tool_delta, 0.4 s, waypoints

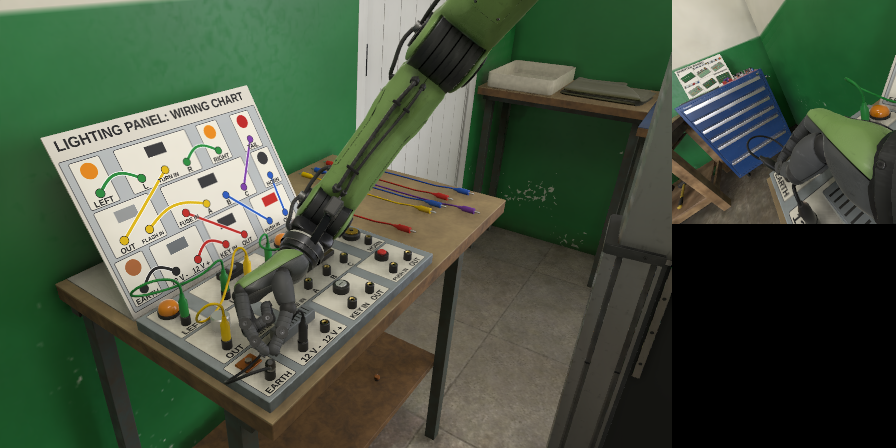R -83 448 511, 16 57 -81, -98 -1 -20, 0, tips 16 41 123, 17 53 123, 7 45 62, -10 43 56. Camera 1332, 0 47 88, 100 -1 0

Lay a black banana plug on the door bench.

R492499506498500501501t499499502i500502502m499498512r500497511
